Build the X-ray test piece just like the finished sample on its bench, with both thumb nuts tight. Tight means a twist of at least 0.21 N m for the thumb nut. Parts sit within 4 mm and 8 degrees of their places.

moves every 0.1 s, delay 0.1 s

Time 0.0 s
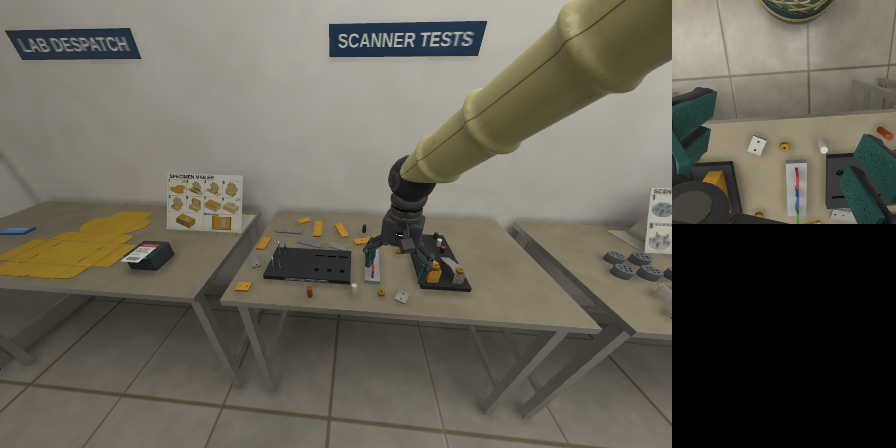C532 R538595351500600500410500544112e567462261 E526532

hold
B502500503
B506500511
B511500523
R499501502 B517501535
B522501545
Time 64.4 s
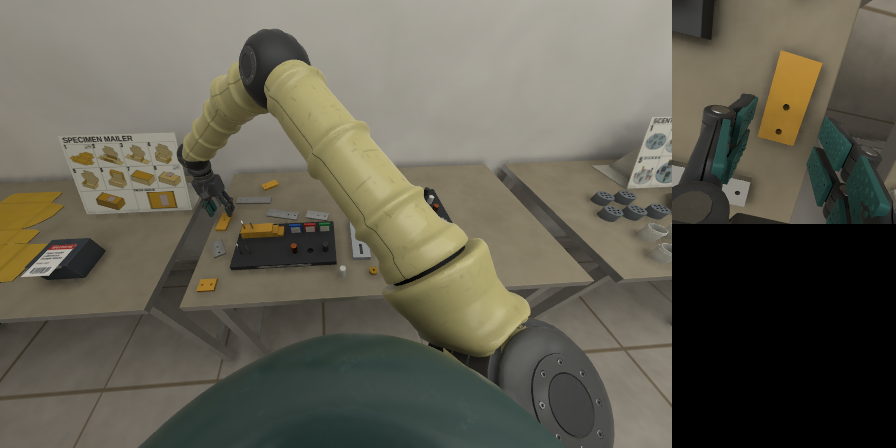C547 R393650410500600500400500502058e479526360 E472547

R501518500500500500470
R500509500
R500502499
hold
R500499500500499500500
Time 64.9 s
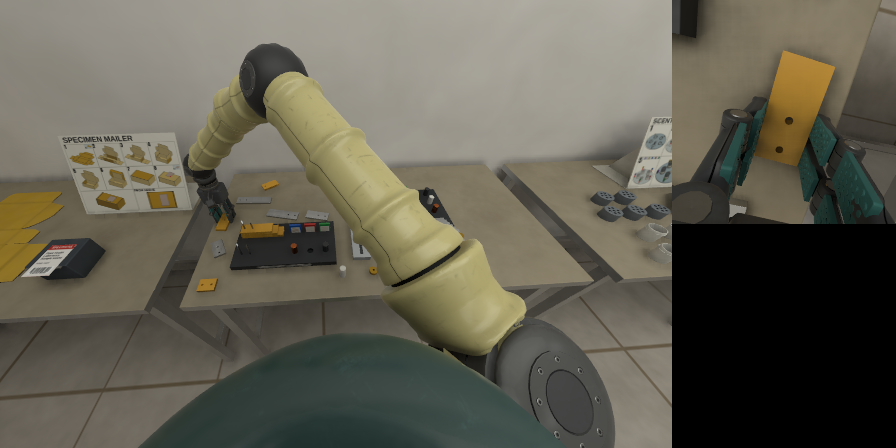C547 R393658410500600500400500502039e477530360 E472547

R500491499500497500500
R501481498500494500500
R503466497500485500500
R506457497500475500500e522476503
R511457494500468500500e528474505
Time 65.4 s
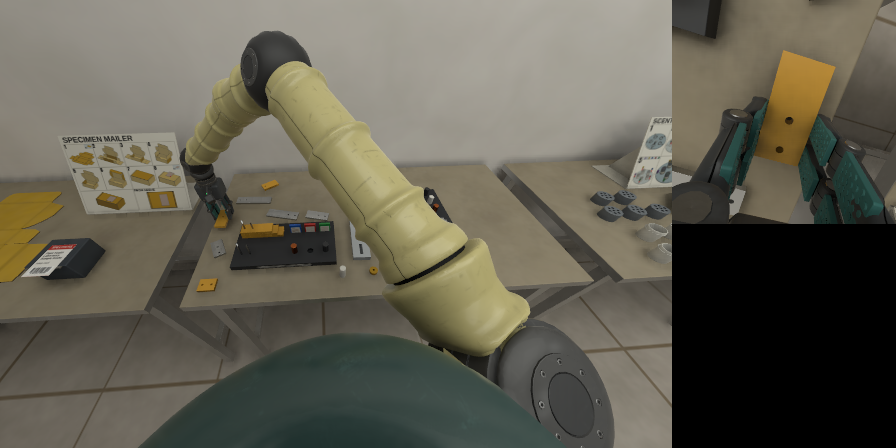C547 R394650409500600500401500490040e480524360 E472547

R515464490500464500500e531477507
R519471487499462499500
R521478485499462499500
R524484483499463500500
R526489481500465500500e534488509
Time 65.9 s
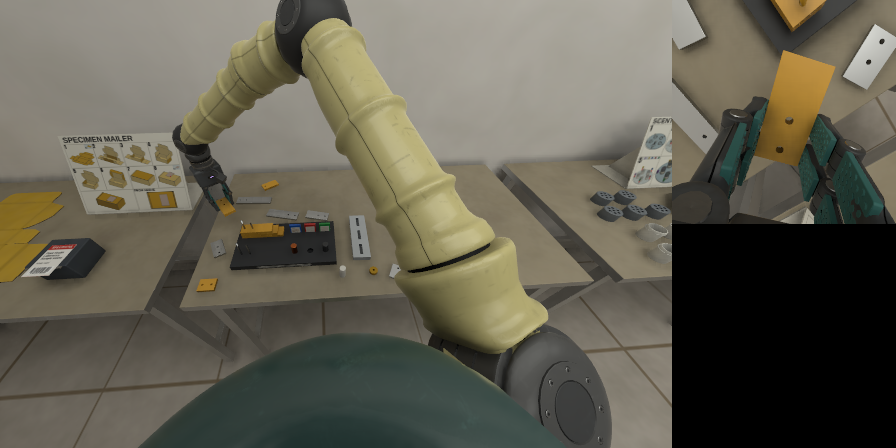C547 R402632404500600500428500431040e497512363 E472547

R526493481500470499500
R525496481499473499500
R529497477499473499500
R534499474499472500500
R529502478500476500500e530495506
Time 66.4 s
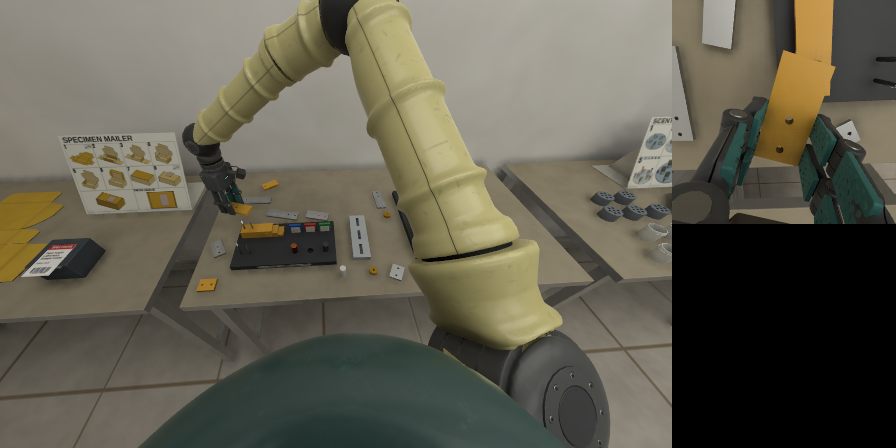C547 R417628393500600500477500403040e514505365 E472547

R520508484500482499500
R509512492499490499500
R502511498
hold
R500501500
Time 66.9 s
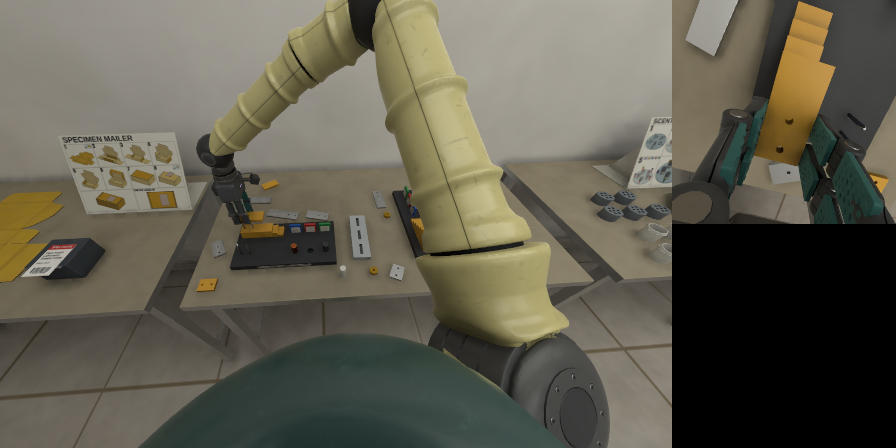C547 R426632386500600500505500400040e522505368 E472547

hold
R500500499
hold
R499501500
R499504500500499500500
R499506499
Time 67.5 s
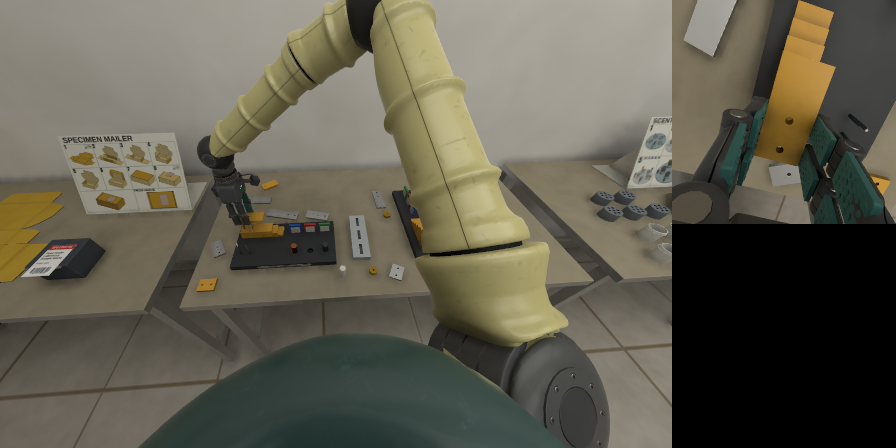C547 R425633386500600500505500400040e522505368 E472547

R500507499
R500504499
hold
hold
R500506500
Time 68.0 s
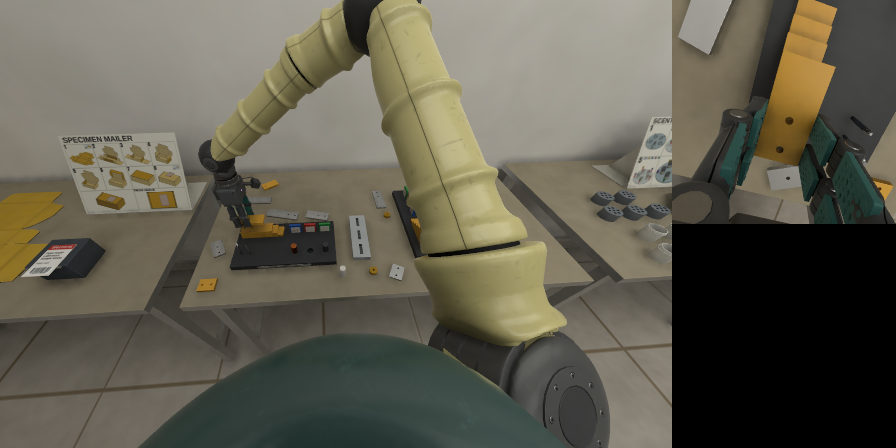C547 R425635385500600500506500400040e521507368 E472547

R500513500
R500519499
R500519499e494510504
R500515499e496509504
R500509500500500500515
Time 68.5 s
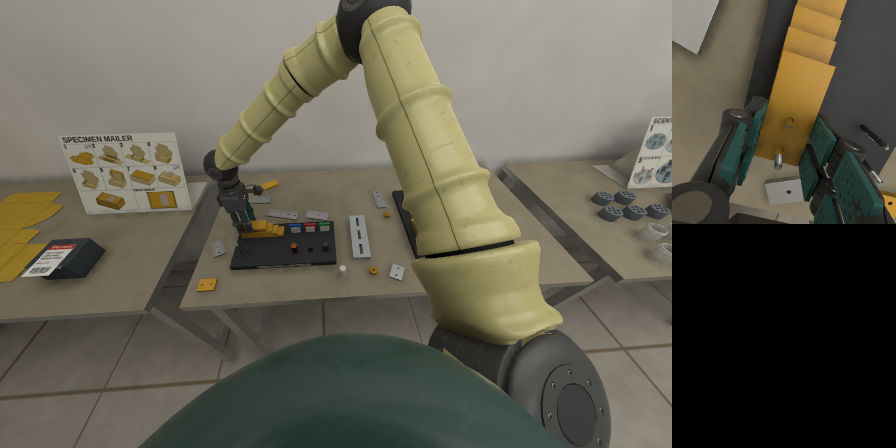C547 R425644385500600500505500400040e518511370 E472547

R500504500500500500511
hold
hold
R500498499500500500507
R500490500
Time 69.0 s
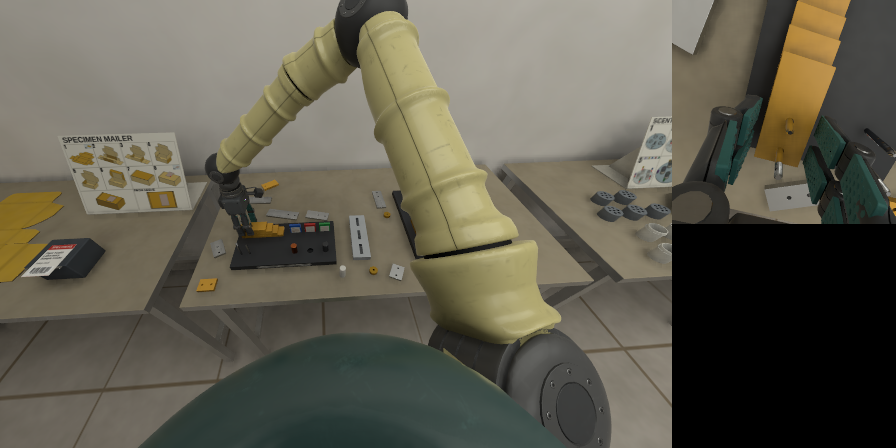C547 R425645386500600500505500400051e517511370 E472547

R500479502500499500500
R500465507500496500500
R500457514500493500500e519489499
R499468528500490500500e518502506
R499486541500488500500e511515512
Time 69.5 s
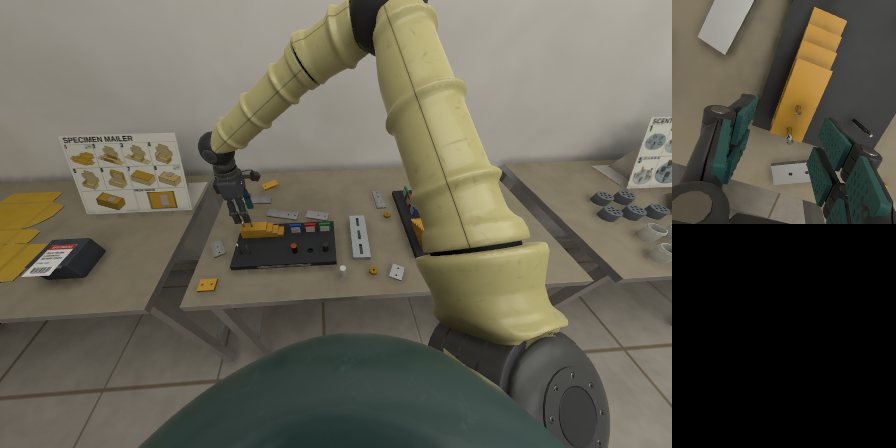C547 R425628392500600500515500401058e525507370 E472547

R500505550500488500500e505527516
R499516555500488500500e500533518
R499521557500488500500e495538518
R499521558501488500500e493538516
R500522559501488500500e491539514
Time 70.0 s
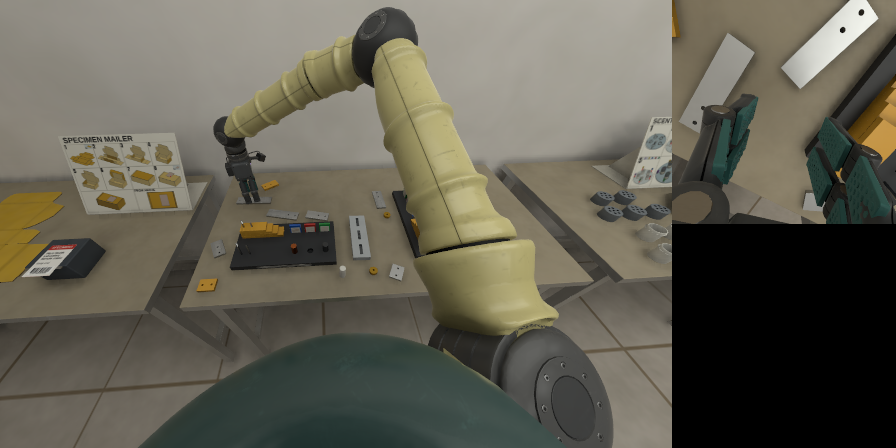C547 R425635421500600499537499407058e525525379 E472547

R500520559501489500500e489541513
R500520560501489500500
R499520559501490501500
R499518555501492501500
R499515548502493500500
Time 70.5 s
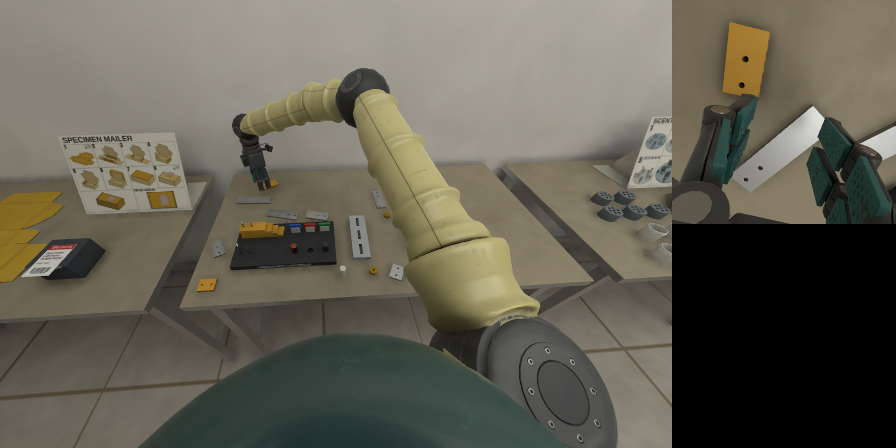C547 R426644449500600498553499415058e518543383 E472547

R499511535
R498507521502498500500
R499503510
hold
hold
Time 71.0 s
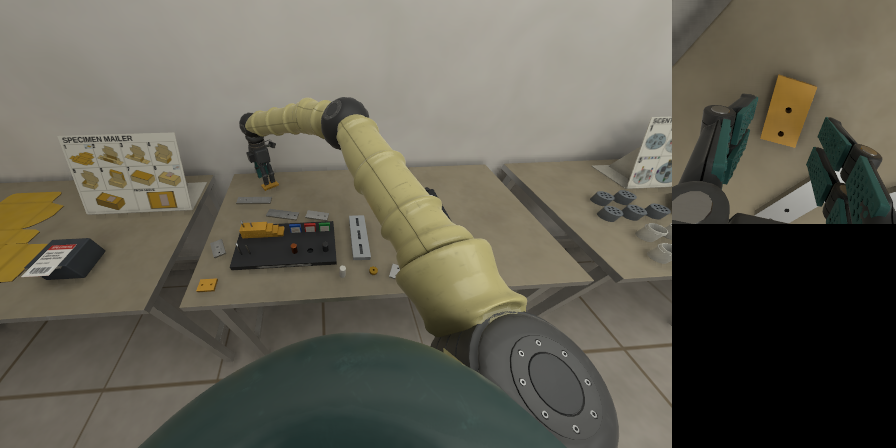C547 R426649463500600500558499418058e509557383 E472547

hold
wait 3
R499499500
hold
hold
hold
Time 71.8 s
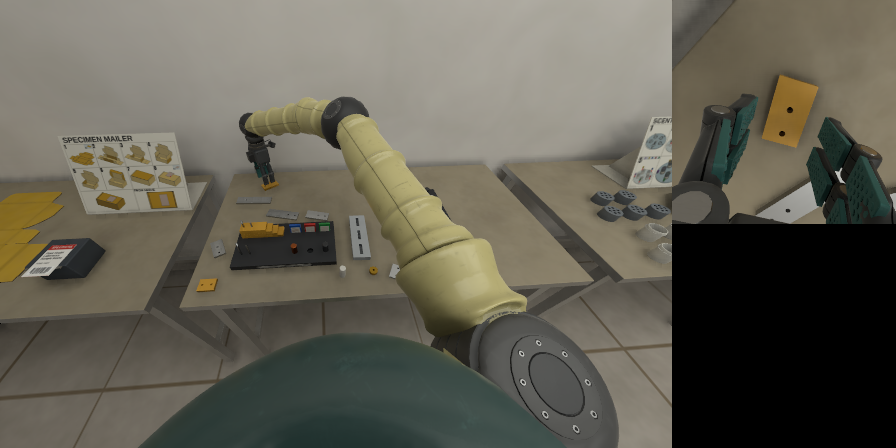C547 R426648463500600500558500418058e509556383 E472547

R500510498
R500521497
R500523498
R501517500500500500470e501513502
R501509500
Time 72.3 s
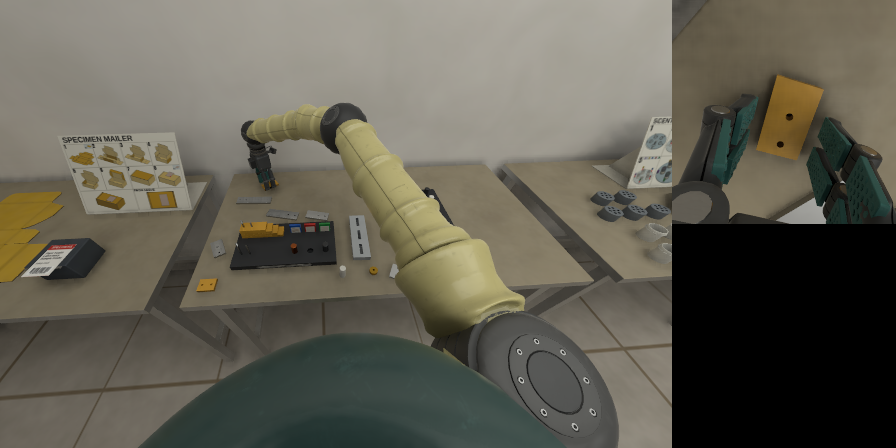C547 R426656462500600500558500418058e508560383 E472547

hold
hold
R499498499
R500489497500501500500
R500478491500503500500
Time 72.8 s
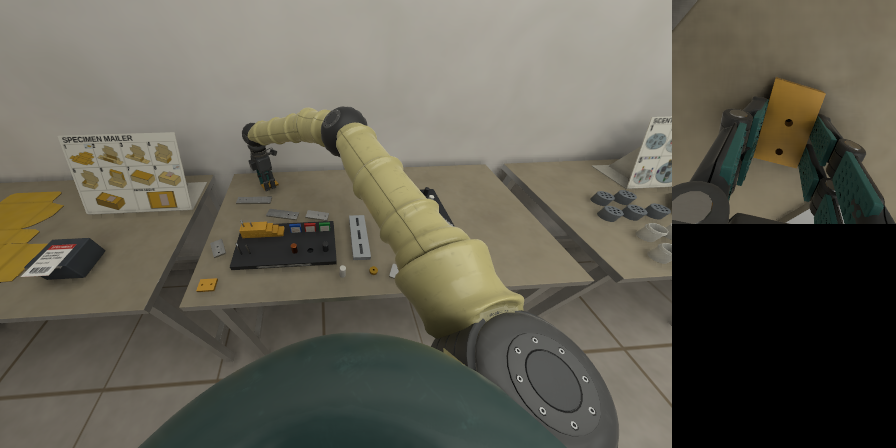C547 R426657462500600500557500418040e509562384 E472547

R500470473500507500500
R499469454500510500500
R501472441500511500500e527449496
R502477435499512500500
R501480434498514500500
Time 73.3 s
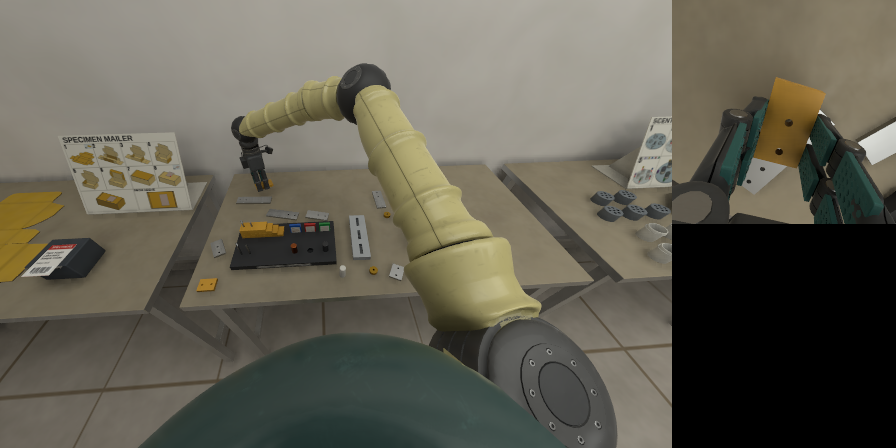C547 R426643442500600502544502410040e519541383 E472547

R500481434498515500500e511457487
R500480433498515500500e509460486
R502479433499515499500e506460483
R502480434499514499500
R501483437499512500500
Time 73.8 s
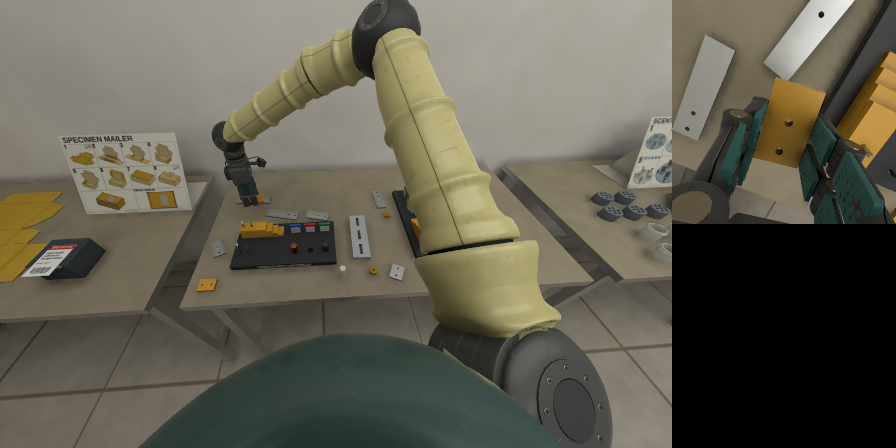C547 R426633406500600501518501402040e525517375 E472547

R500490447499509500500
R500499460499506499500e495486490
R499507479498504499500e495498498
R500511493e496504502
R500508500
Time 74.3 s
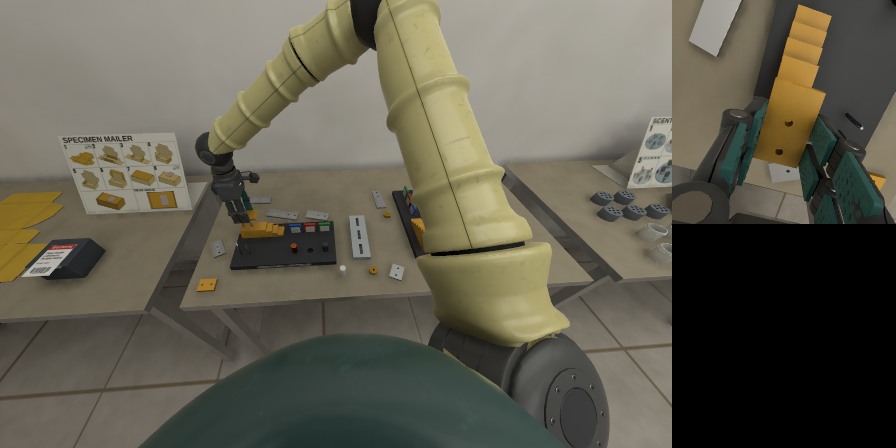C547 R426631386500600500505500400040e523505368 E472547

hold
hold
hold
R499502500
R499505500
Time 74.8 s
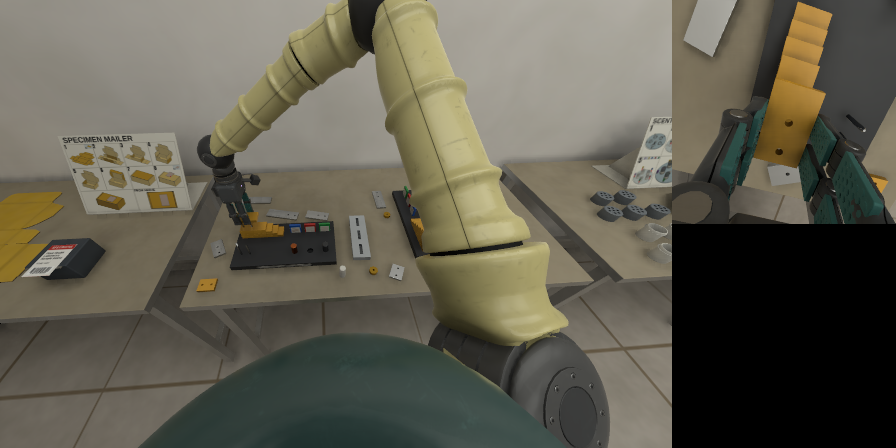C547 R426632386500600500505500400040e523506368 E472547

R499508500
R499508500501501500500
R500505499
hold
R500500500
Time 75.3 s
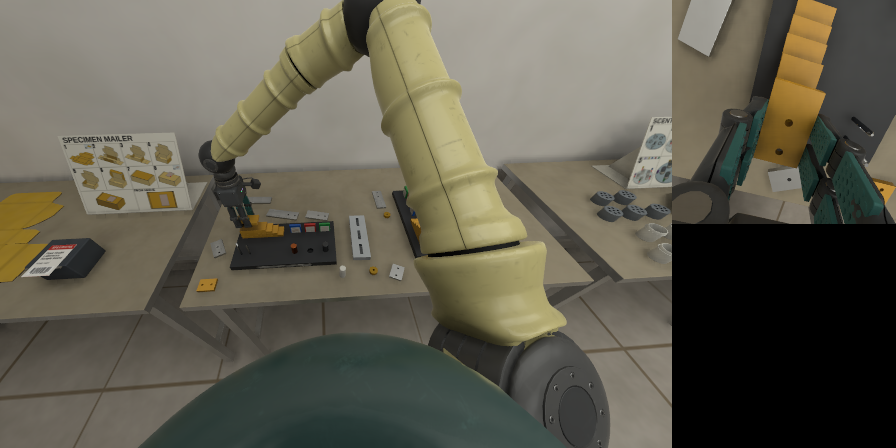C547 R426636386500600500504500400040e521507368 E472547

hold
hold
hold
R500509500
R499517500
R499518500
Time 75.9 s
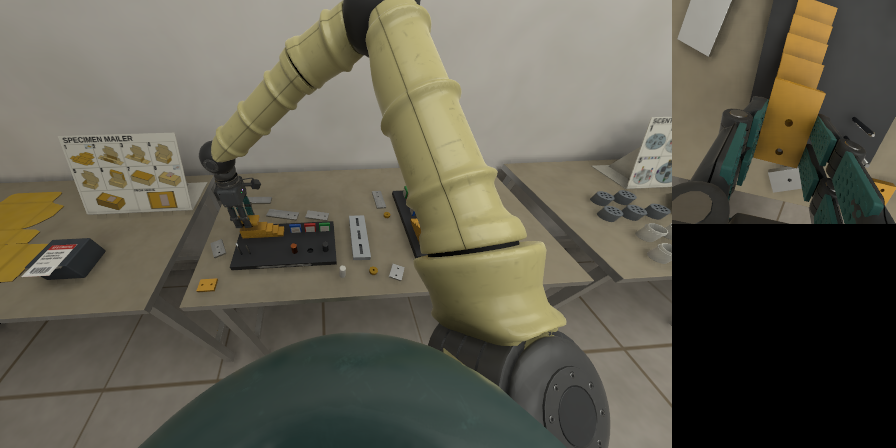C547 R425638386500600500504500400040e519508369 E472547

R500513500500500501514e499509505
R500507500500500501511
hold
hold
R500498499500500500507
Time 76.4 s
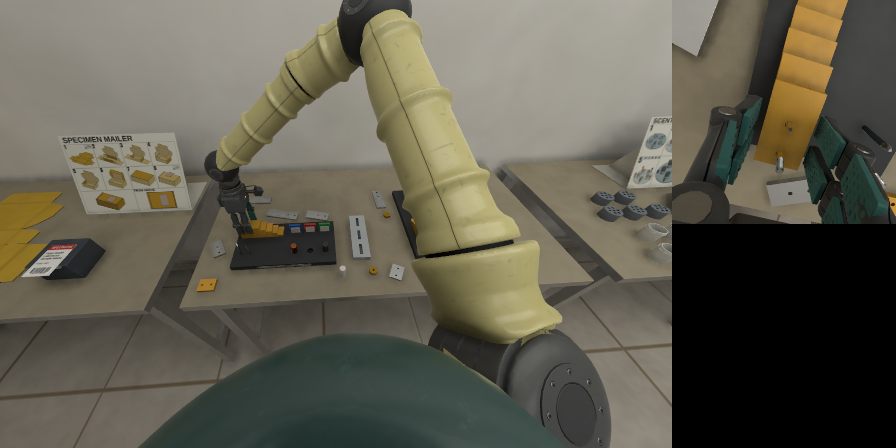C547 R425643386500600500504500400051e519511370 E472547

R500489499
R500477498
R497465492
R494460483e506478488
R487476470e494484487
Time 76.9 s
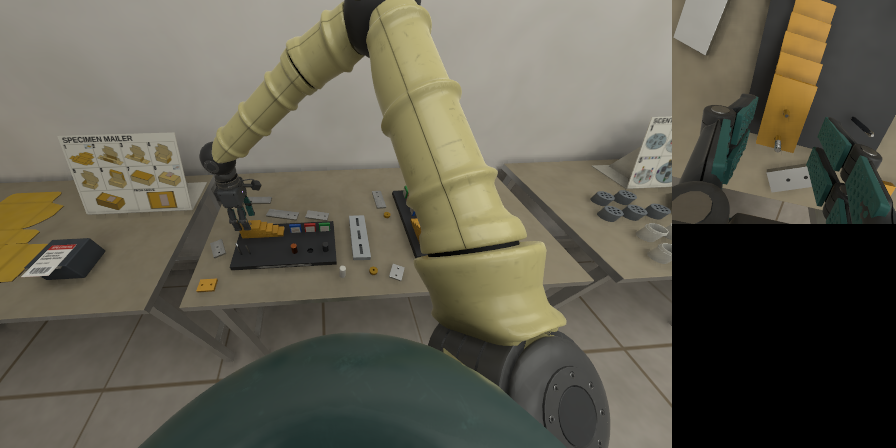C547 R425634384500600500504500400058e521506368 E472547

R481499460500499499500e478492487
R476517452e465498487
R473524449e459501486
R474528446e455504484
R474528445e454506482
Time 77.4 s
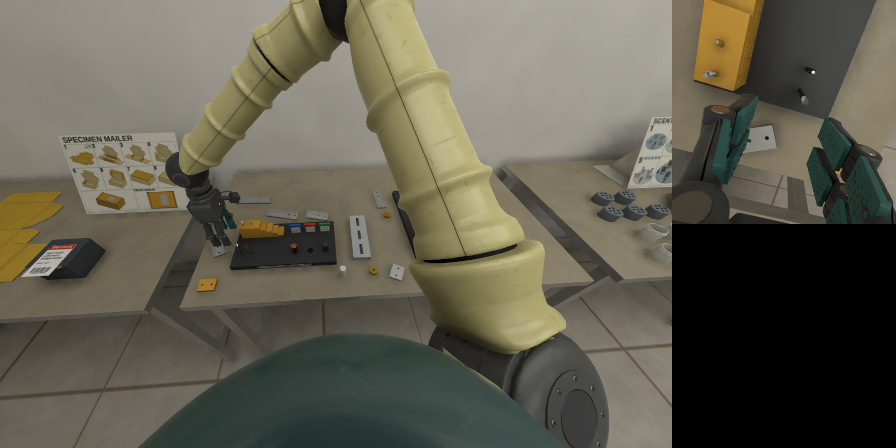C547 R415634363501600500505500400058e508501361 E472547

R475527448e456507481
R478524453e460507481
R484517466e471506486
R490510479500499501500
R496504491
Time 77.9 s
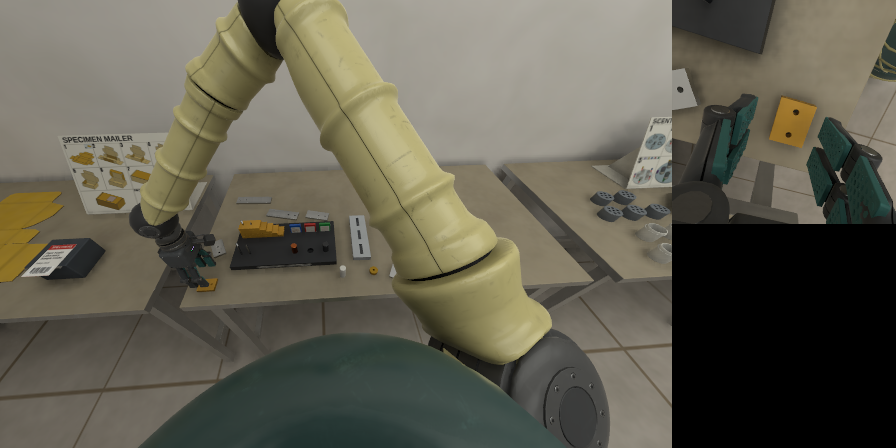C547 R402647338501600500505500400058e486505351 E472547

hold
hold
R500500500
hold
R501506501
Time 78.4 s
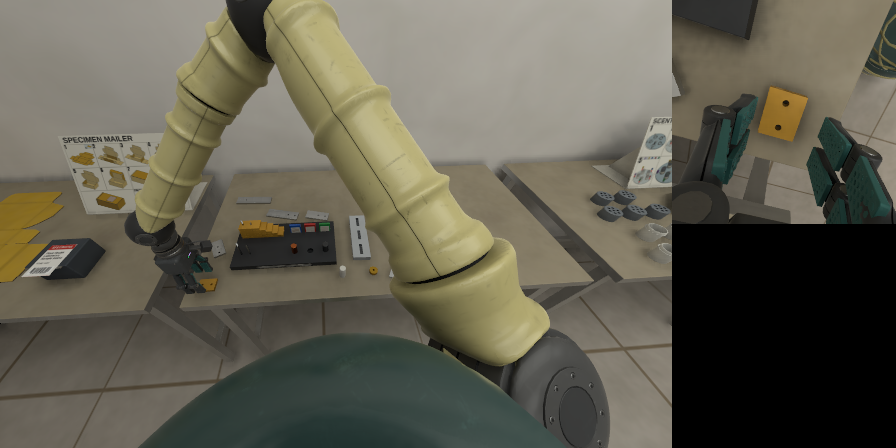C547 R401649336500600500506500400058e484505350 E472547

R502516503
R502522503500501500500
R502520502
R502514500500500500470
hold
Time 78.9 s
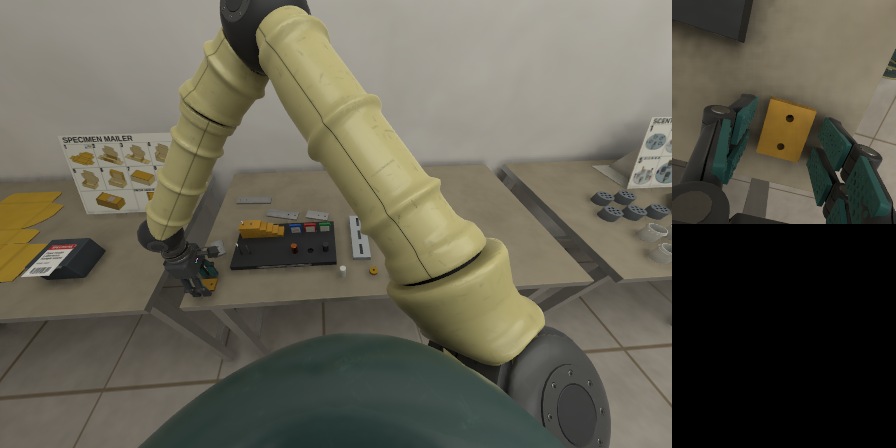C547 R402657337500600500505500400058e481509350 E472547

R500501500
hold
hold
hold
R501495500
R501485501e510493503
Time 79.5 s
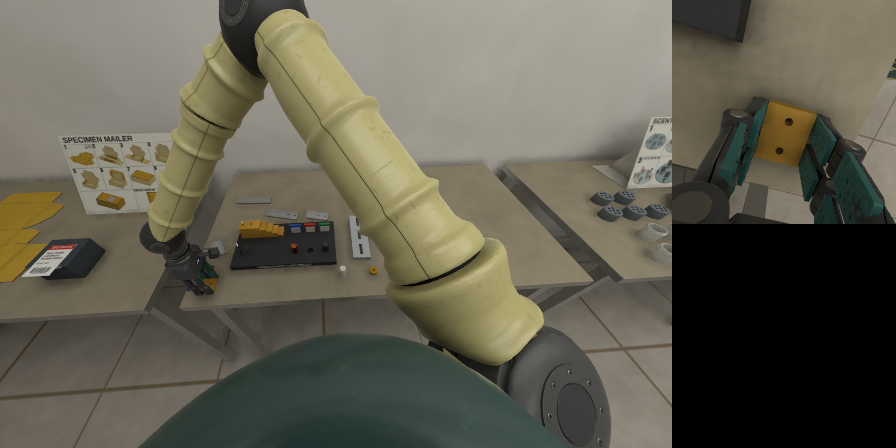C547 R402658337500600500505500400040e480510351 E472547

R504471508e522487506
R510459520e534481509
R516457534e543482514
R520462545e546488519
R523472553e546495521
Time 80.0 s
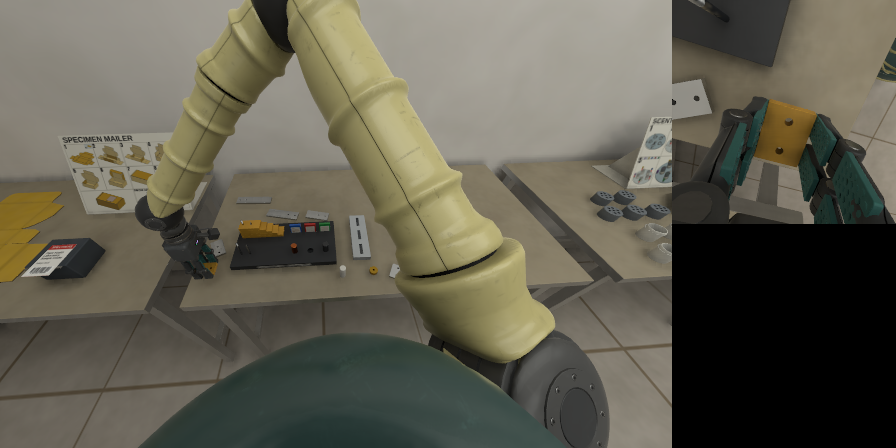C547 R406642345500600501506501400040e494502354 E472547

R524478557e544499520
R525483557e540503519
R526486556e537505517
R523493549e529507514
R518501538e519508511
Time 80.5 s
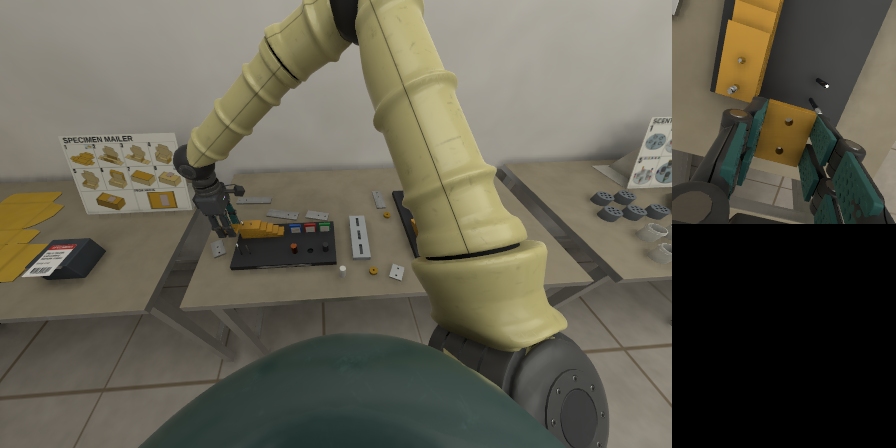C547 R420630374500600500506500400040e517502364 E472547

R510507523e508507507
R504509510e501506504
R500508502
hold
R500500499500501500500
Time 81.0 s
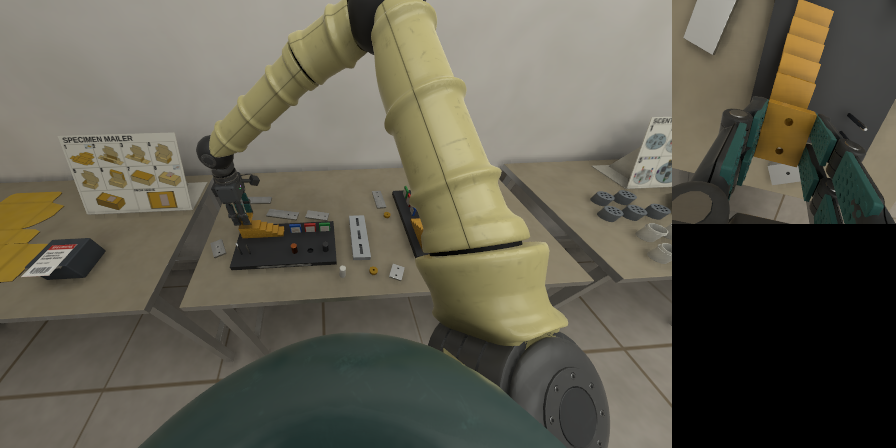C547 R425633385500600500505500400040e522506368 E472547

hold
R500500500
hold
R500501500
R501503499
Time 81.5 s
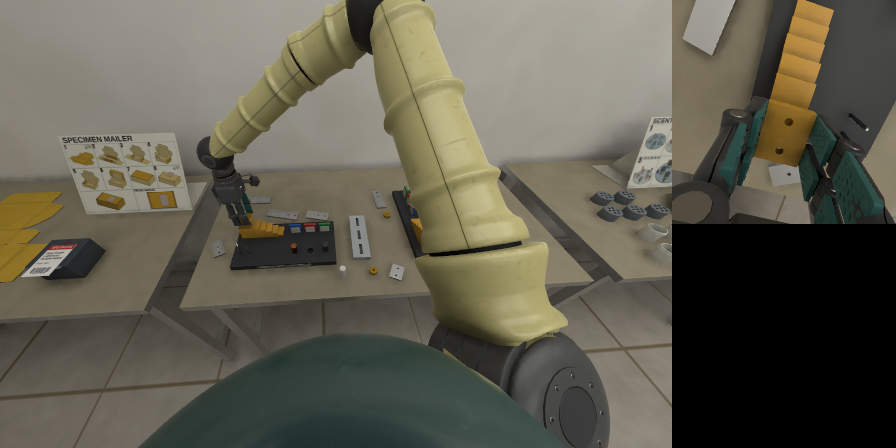C547 R425633386500600500505500400040e522506368 E472547

R501506499
R500506500
hold
hold
hold
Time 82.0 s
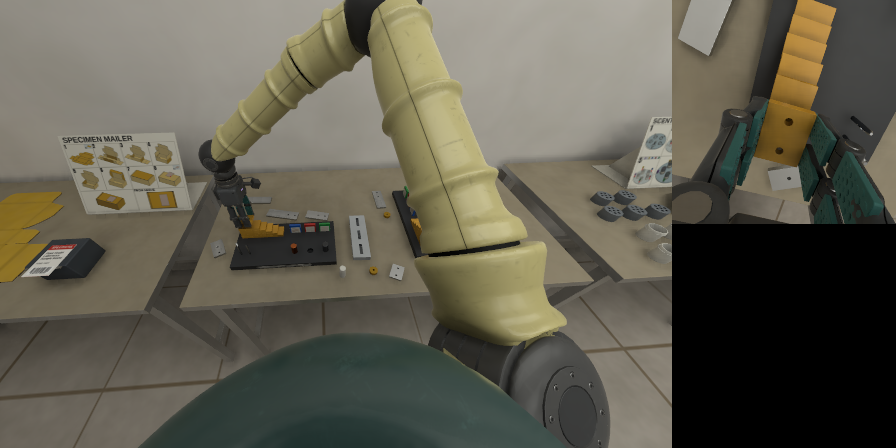C547 R425635386500600500505500400040e521507368 E472547

R500500499
hold
hold
R500500499
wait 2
R500505500
R500510500
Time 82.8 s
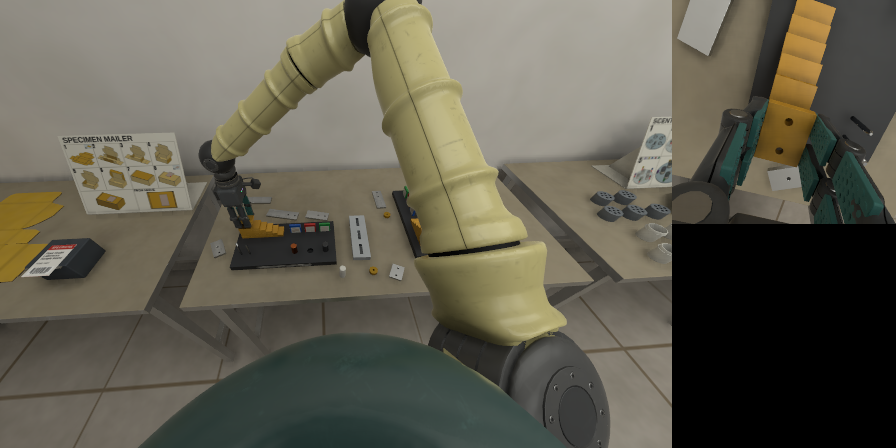C547 R425636385500600500505500400040e521507369 E472547

R500511500
R500508500500500500514
R500504499500500500511
hold
R500500500
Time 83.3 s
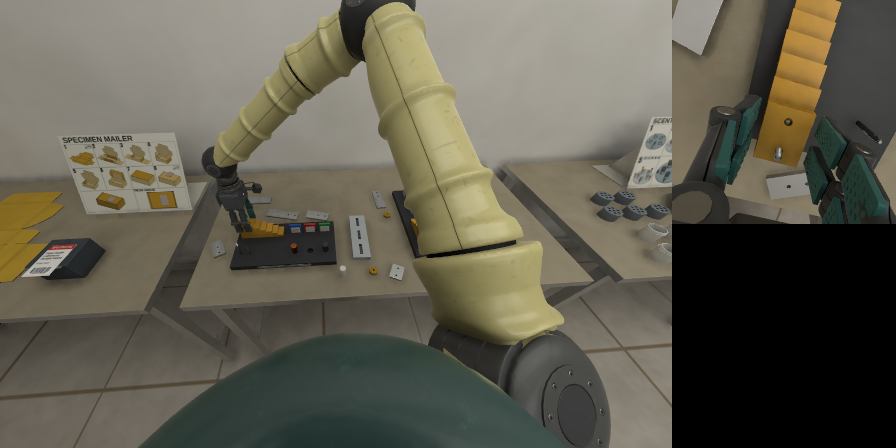C547 R425640385500600500505500400051e519509369 E472547

R500499500500500500507
R500490500
R500480502
R497472508e510493498
R493473517500501500500e507498501
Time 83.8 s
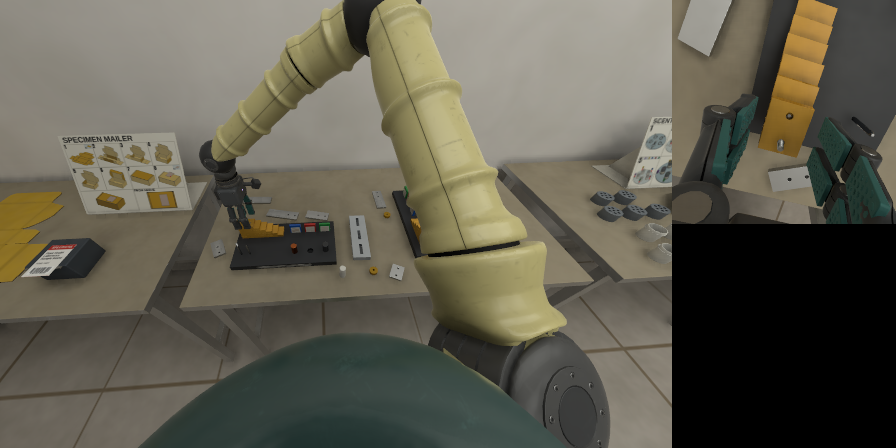C547 R425634386500600500505500400058e521507368 E472547

R486490532e496511506
R480509544500501500500e484526511
R476522550500501500500e477537514
R475525553e473542514
R476526554501502500500e472545512
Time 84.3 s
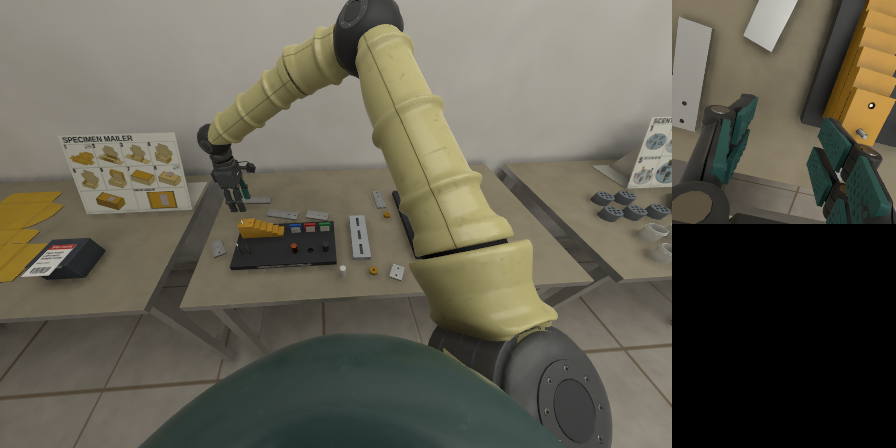C547 R417635407500600499503499400058e517515372 E472547

R476526553e470547510
R477526551e471547507
R479524546
R485517534501501501500
R490510521
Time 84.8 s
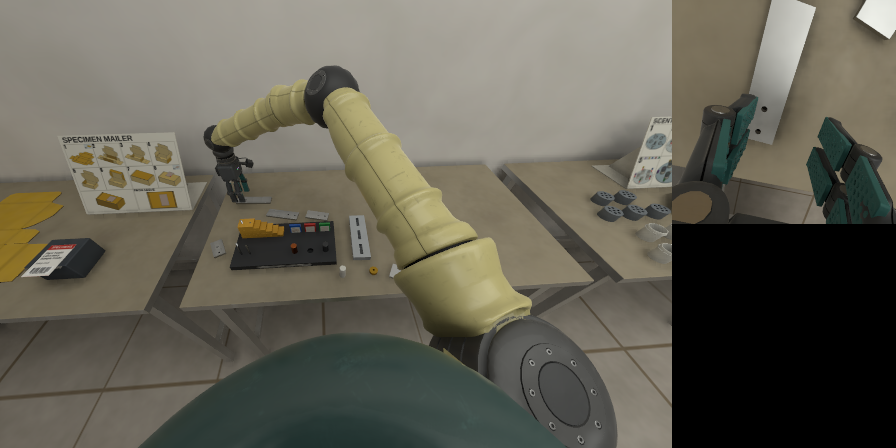C547 R406647433501600499501499400058e502541377 E472547

R495505509
R498502502
hold
R500500500501500500500
R500501500
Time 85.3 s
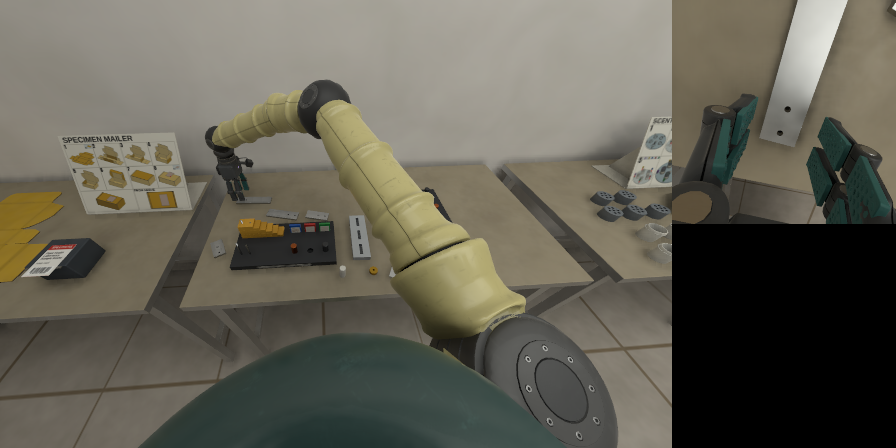C547 R404649437500600500500500400058e498547377 E472547

R499509499
R498517499
R499520499
R500517499500500500470
R500509499
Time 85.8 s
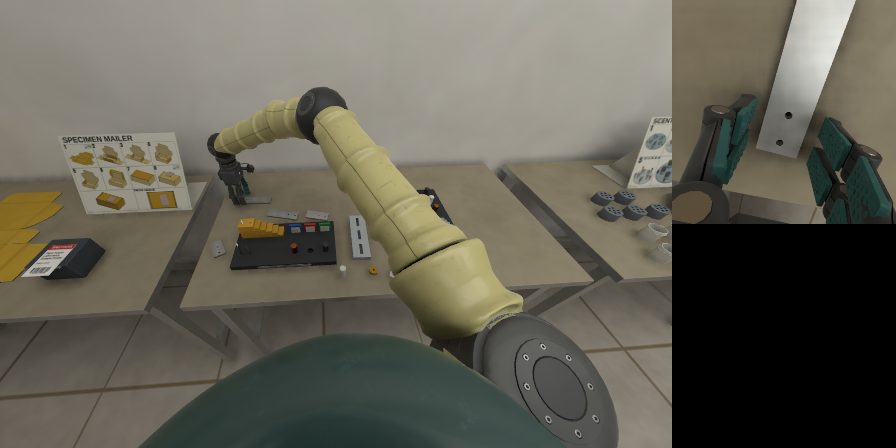C547 R404657437500600500500500400053e496551377 E472547

hold
hold
R499498499
R499490498
R501479494e507485500
R505466482e516470500
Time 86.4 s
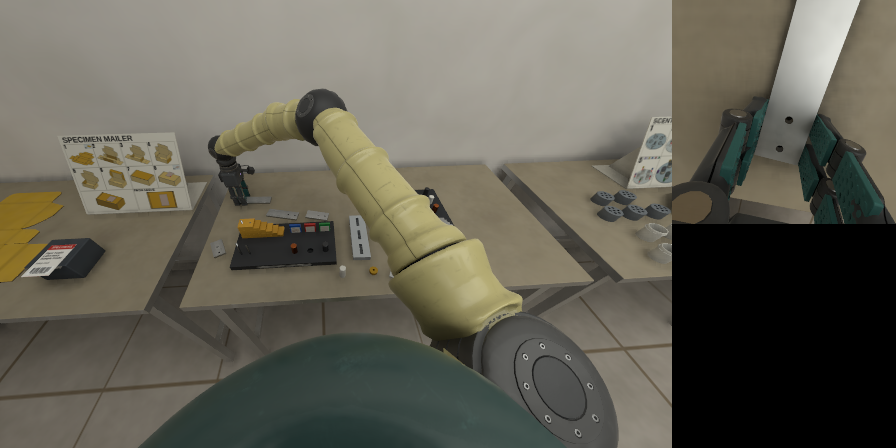C547 R403656436500600500500500400040e496550377 E472547

R510459469500499500500
R516463457
R520472449499499499500
R520478444e524456491
R519479441499499499500e523459489
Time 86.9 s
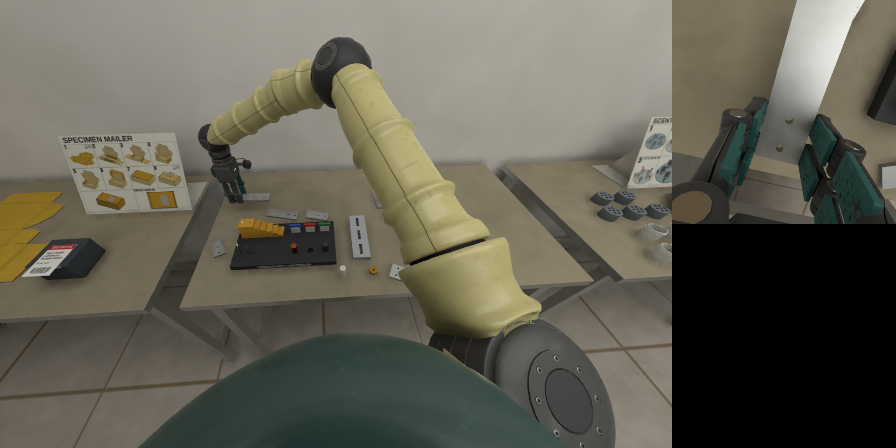C547 R410638416499600501502501400040e510522374 E472547

R520479439e520461487
R520479439499499499500e518462484
R519481440e516464483
R519485441498499499500e513469483
R518493442499498499500e508473484
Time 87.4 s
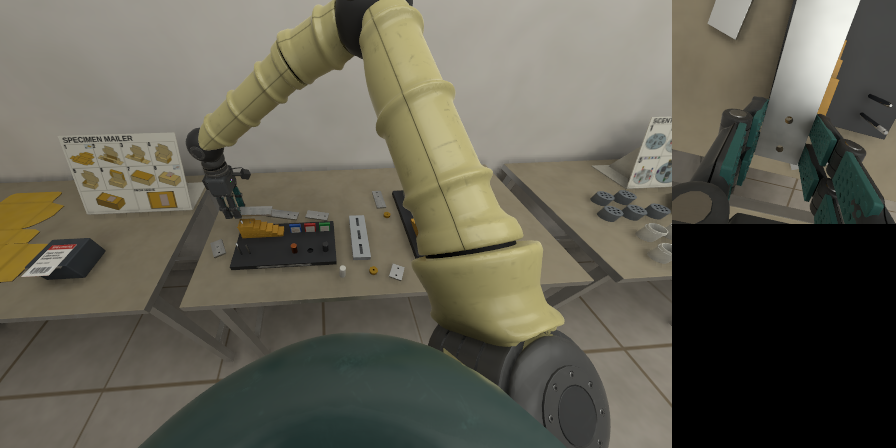C547 R419629387499600501503501400040e518505367 E472547

R517502445e502480486
R512514460499499499500
R507523477
R503522491
R502514498
